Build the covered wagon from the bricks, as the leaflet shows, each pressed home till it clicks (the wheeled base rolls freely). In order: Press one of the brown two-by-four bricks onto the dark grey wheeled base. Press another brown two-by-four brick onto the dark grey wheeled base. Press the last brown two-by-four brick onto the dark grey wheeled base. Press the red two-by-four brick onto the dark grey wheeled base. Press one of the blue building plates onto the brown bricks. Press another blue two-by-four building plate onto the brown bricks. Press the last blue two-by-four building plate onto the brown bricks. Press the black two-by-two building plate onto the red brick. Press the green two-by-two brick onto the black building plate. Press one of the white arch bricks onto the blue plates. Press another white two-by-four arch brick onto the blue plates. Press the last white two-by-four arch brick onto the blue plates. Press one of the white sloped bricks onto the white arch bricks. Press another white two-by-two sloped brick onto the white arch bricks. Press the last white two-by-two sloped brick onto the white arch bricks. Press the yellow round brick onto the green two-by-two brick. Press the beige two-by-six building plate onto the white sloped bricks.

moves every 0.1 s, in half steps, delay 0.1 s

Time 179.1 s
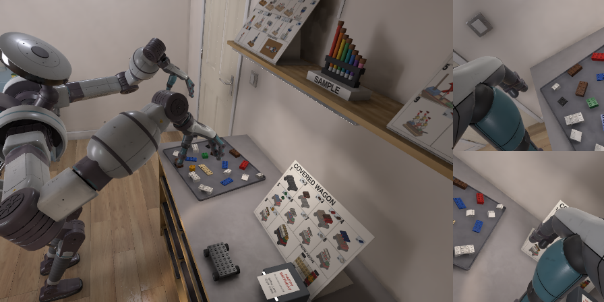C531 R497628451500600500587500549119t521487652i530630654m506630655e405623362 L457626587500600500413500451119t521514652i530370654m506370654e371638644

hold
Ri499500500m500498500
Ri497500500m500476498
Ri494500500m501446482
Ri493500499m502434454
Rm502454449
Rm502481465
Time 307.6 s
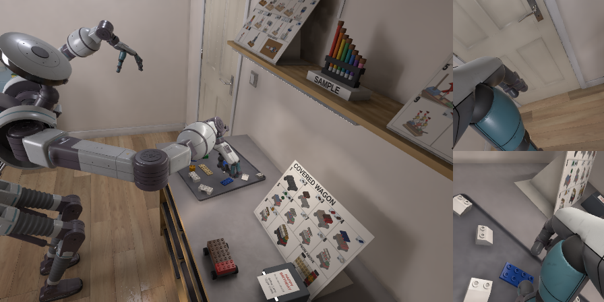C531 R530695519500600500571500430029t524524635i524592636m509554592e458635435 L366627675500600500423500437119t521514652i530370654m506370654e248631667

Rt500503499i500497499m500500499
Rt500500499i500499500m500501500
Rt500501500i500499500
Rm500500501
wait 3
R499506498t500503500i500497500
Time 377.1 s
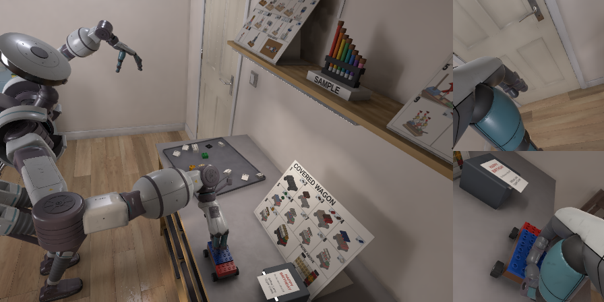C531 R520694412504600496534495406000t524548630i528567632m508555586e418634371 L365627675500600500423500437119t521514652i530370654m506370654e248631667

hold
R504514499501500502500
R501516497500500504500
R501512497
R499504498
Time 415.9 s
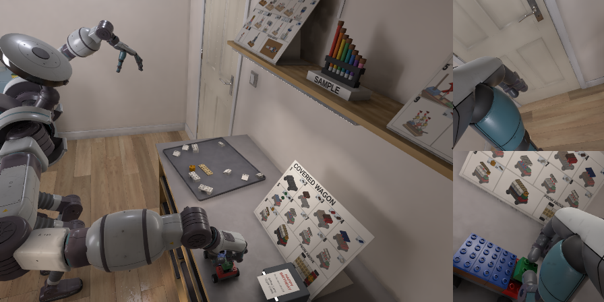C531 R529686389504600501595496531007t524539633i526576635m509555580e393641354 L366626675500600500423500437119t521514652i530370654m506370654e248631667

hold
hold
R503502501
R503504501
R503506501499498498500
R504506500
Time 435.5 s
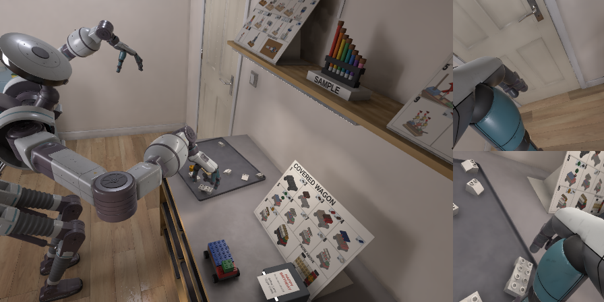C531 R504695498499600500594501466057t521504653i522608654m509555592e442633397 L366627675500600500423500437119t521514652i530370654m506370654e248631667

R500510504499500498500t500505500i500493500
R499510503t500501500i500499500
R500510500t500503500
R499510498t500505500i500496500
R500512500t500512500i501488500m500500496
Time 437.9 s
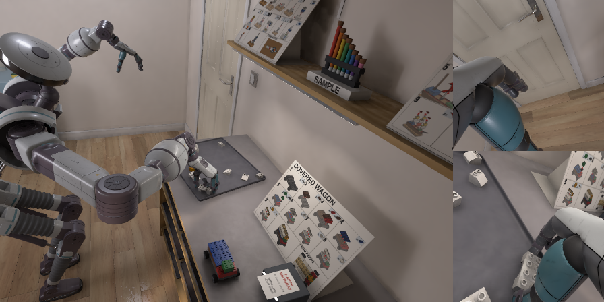C531 R504702499500600500594500466042t522515653i521600654m509555593e442636398 L366626675500600500423500437119t521514652i530370654m506370654e248631667

R498496501t500501500i500498500m500500501
R500496500t500512499i501488499m500500499
Rt502523497i503477497m500499496
Rt502529495i504472495m500499496
Rm500500496
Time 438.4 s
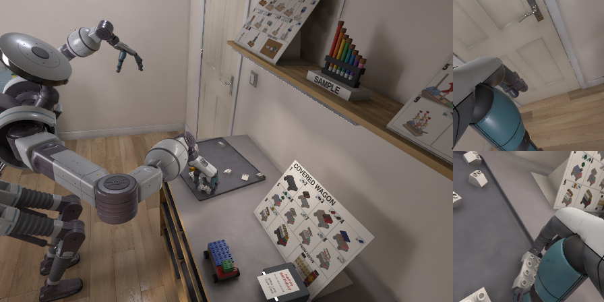C531 R504702499500600500594500466037t521518653i522596655m509554590e442636398 L366626675500600500423500437119t521514652i530370654m506370654e248631667

Rt502530494i503471494m500500496
Rm500500496
Rt503530494i504471494m500500496
hold
R500498500m500500496
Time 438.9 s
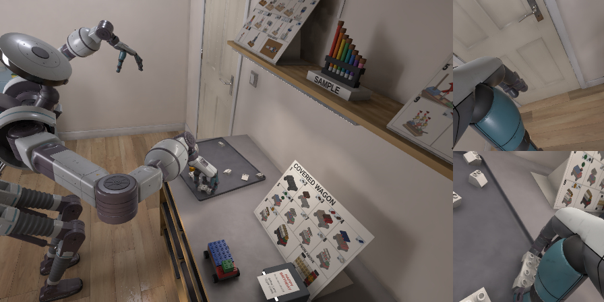C531 R504702499500600500594500466036t521519653i521596655m509554584e442636398 L366626675500600500423500437119t521514652i530370654m506370654e248631667

R500492500
R500484500
R500476500m500501498
R501466497500498500500
R502454495
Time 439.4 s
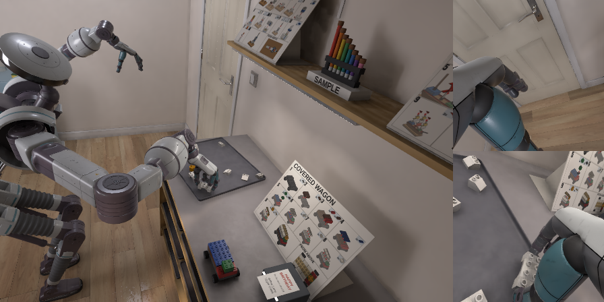C531 R504698499500600500594500466036t522519653i522596655m509555579e442635398 L366626675500600500423500437119t521514652i530370654m506370654e248631667

R506444487500496500500e491480486
R514440474500492500500e483478476
R525444452500490500500
R538456429501486502500
R545472413501484502500
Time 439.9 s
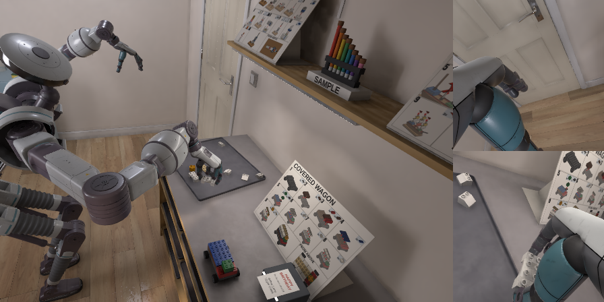C531 R508683491500600500596500473037t522519653i522596655m509555579e438631392 L366627675500600500423500437119t521514652i530370654m506370654e248631667

R545480409500482500500
R539484409500480500500
R533486405500478500500
R527488400501478497500
R523490400501478497500
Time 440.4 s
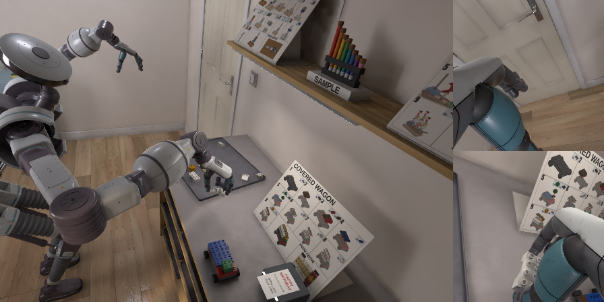C531 R519678466499600499600501491037t522519653i522596655m509555579e425634377 L366627675500600500423500437119t521514652i530370654m506370654e248631667

R519492401502478499500
R518494404500478500500
R515498403500478500500
R512496400500478500500
R510496394502478499500
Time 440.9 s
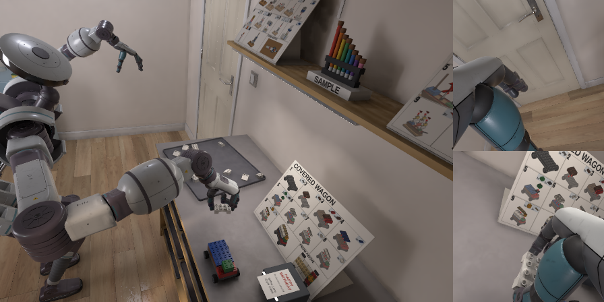C531 R524677439499600499599501512037t522519653i522596655m509555579e411636365 L366627675500600500423500437119t521514652i530370654m506370654e248631667

R510496394502480499500
R509496397500482500500e464512477
R508496401500484500500e470514483 Le500498500
R510498407500486500500
R508502418500488500500
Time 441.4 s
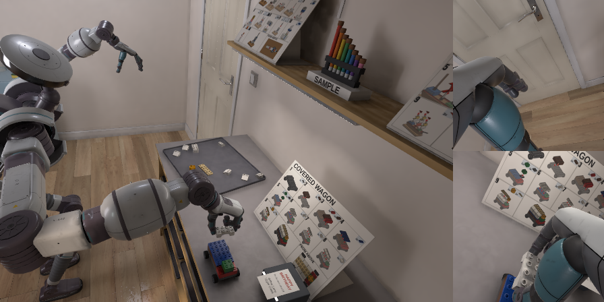C531 R526676412500600500596500530037t522519653i522596655m509555579e399639358 L366627675500600500423500437119t521514652i530370654m506370654e248632667

R503520433500490500500
R501532457
R502540476500498500500
R500538489
R499528496
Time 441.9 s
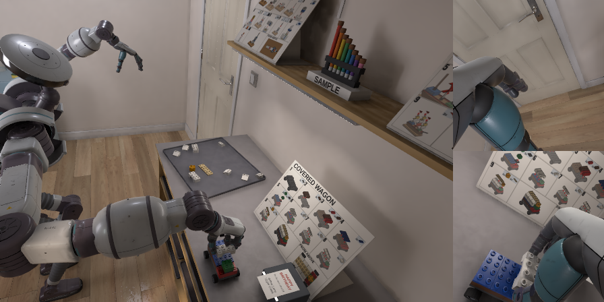C531 R527683399500600500593500536037t522519653i522596655m509555579e396639356 L366626675500600500423500437119t521514652i530370654m506370654e248631667

R500518500
R500510500
hold
hold
R500500500500498500500
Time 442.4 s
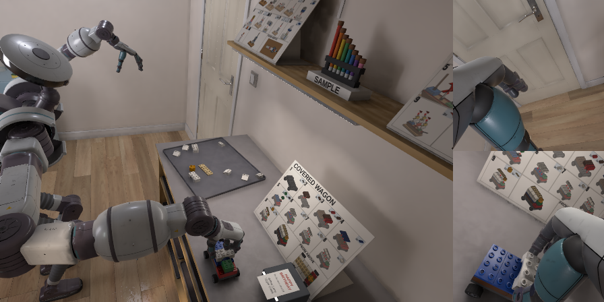C531 R527686399500600500594500535037t522519653i522596655m509555579e395639355 L366626675500600500423500437119t521514652i530370654m506370654e248631667

hold
hold
R499502498
R500504496
R500506494499500498500
R500506496
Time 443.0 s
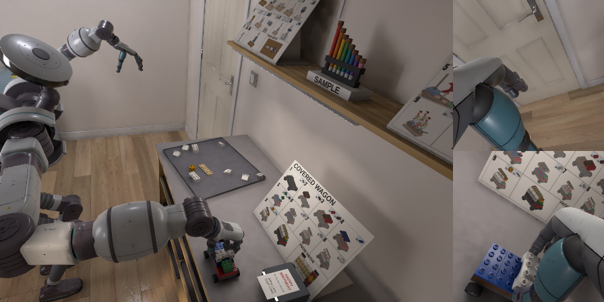C531 R527687398500600500593500536037t522519653i522596655m509555579e395639355 L366626675500600500423500437119t521514652i530370654m506370654e248631667

R500504496
hold
hold
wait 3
R500502500
hold
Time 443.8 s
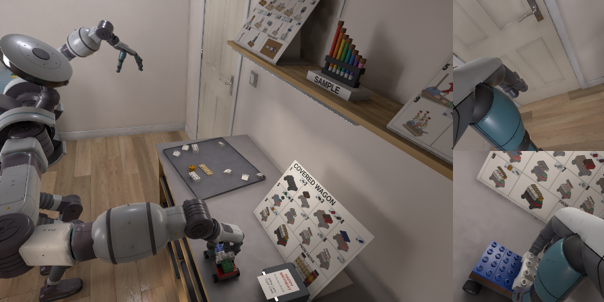C531 R527687397501600500593499536037t522519653i522596655m509555579e394640355 L366626675500600500423500437119t521514652i530370654m506370654e248631667

R500504500
hold
R500504500
R500504500
R500504500
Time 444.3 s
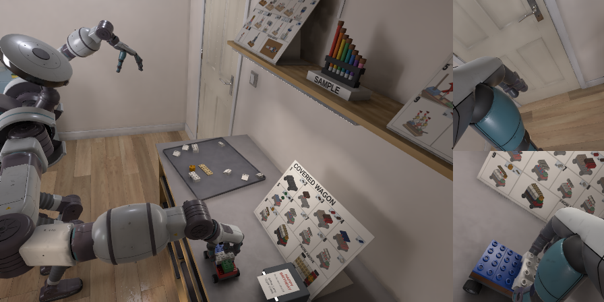C531 R527688397501600500593499536037t522519653i522596655m509555579e394640355 L366626675500600500423500437119t521514652i530370654m506370654e248631667

R500506500
R499508498
R500500500
hold
hold
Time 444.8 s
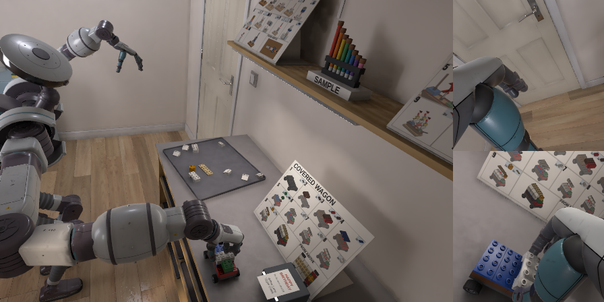C531 R527688397501600500593499536037t522519653i522596655m509555579e394640355 L366627675500600500423500437119t521514652i530370654m506370654e248631667

hold
hold
hold
hold
R499504498
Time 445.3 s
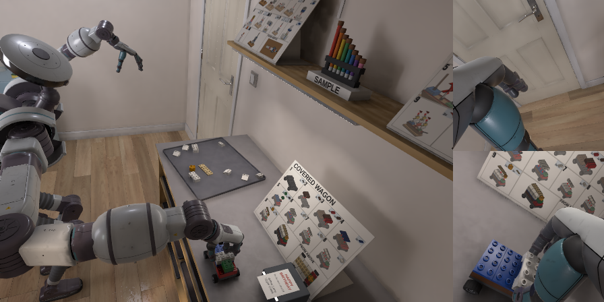C531 R527688397501600500593499536037t522519653i522596655m509555579e394639355 L366626675500600500423500437119t521514652i530370654m506370654e248631667

R499510498
R500516500
R502520499
R501520497
R501520497
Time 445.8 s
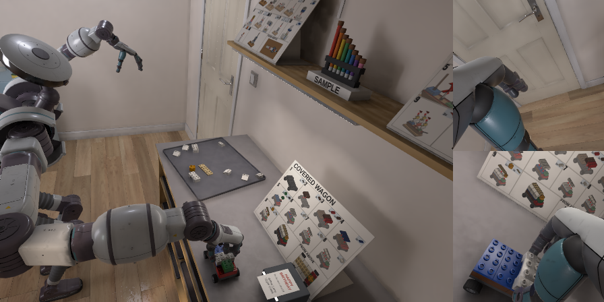C531 R527689397501600500593499536037t522519653i522596655m509555579e394639355 L366626675500600500423500437119t521514652i530370654m506370654e248631667

R502524499
hold
R501526497
R501528497
hold
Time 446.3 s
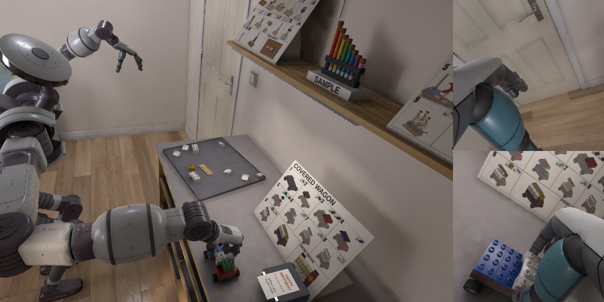C531 R527690397501600500593499536036t522519653i521596654m509555579e394639355 L366627675500600500423500437119t521514652i530370654m506370654e248631667

R501528497
hold
hold
R503530497
hold
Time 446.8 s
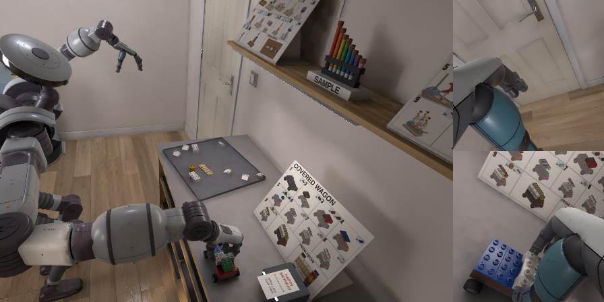C531 R527690398501600500593499536036t522519653i521596654m509555579e394639355 L366627675500600500423500437119t521514652i530370654m506370654e248631667

hold
R503512497
R501514497
R501512497
R500504500
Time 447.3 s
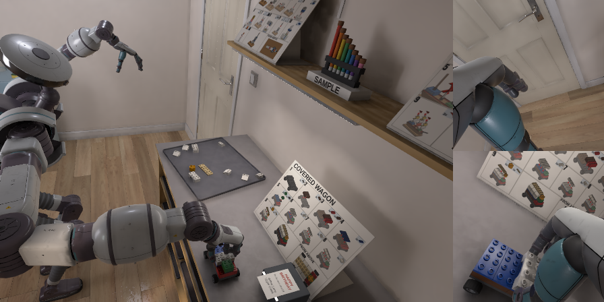C531 R527689397501600500593499536037t522519653i521596654m509555579e394639355 L366626675500600500423500437119t521514652i530370654m506370654e248631667

R502502499
R501498497
hold
hold
hold
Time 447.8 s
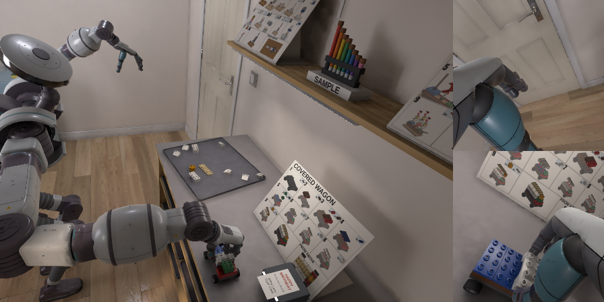C531 R527689397501600500593499536037t522518653i522596655m509555579e394639355 L366626675500600500423500437119t521514652i530370654m506370654e248631667

Rt501523496i503478496m500501500
Rt500508499i501493499
Rt500499500i500501500m500499500
Rm500499500
Rt500499500
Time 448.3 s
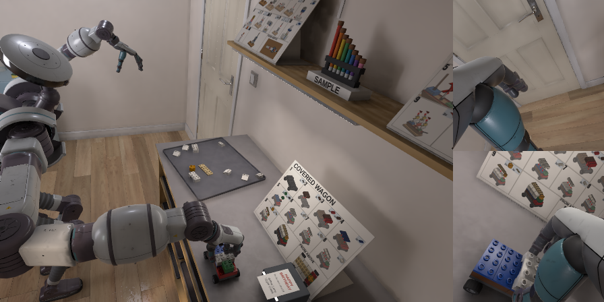C531 R527689397501600500593499536039t521517653i521598655m509555579e394639355 L366626675500600500423500437119t521514652i530370654m506370654e248631667

Ri500501500
Rt500498500i500502500
Rt500494500i500506500m500500504
Rt500493500i500507500m500500507
Rt500496500i500504500m500501509
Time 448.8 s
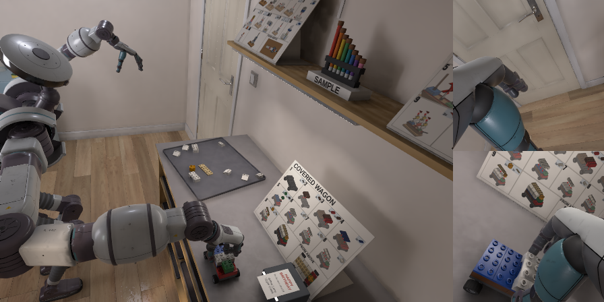C531 R527689397501600500593499536046t521512653i521602655m509554581e394639355 L366626675500600500423500437119t521514652i530370654m506370654e248631667

Rt500499500m500500508
Rt500501500m500500506
Rm500499504
Rm500500502
hold
Rm500500501
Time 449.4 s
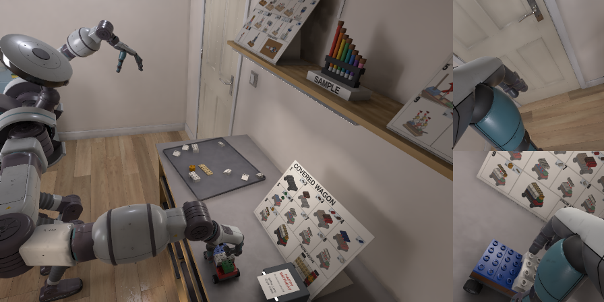C531 R527689397501600500593499536049t521511653i521605655m509554592e394639355 L366626675500600500423500437119t521514652i530370654m506370654e248631667

hold
Re497488499 Le493490498
R500494500
R500488500
R498480501
R501466504500502500500
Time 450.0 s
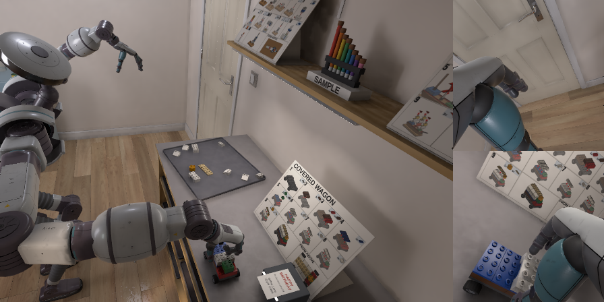C531 R527687397501600500593500536049t521511653i521605655m509554593e394638355 L366627675500600500423500437119t521514652i530370654m506370654e247630667

R500456517500504500500
R493456534500508500500
R490470559500512500500
R489490579498518501500
R488498594498522501500
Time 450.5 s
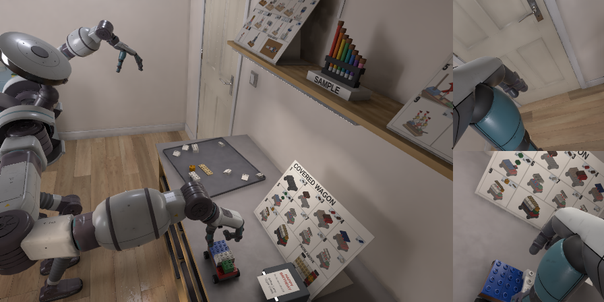C531 R526678406501600500596499529049t521511653i521605655m509554593e395637356 L366626675500600500423500437119t521514652i530370654m506370654e247630667

R486502601500524500500
R486502605500526500500
R486500605500530500500
R484500608500532500500
R482500607500532500500
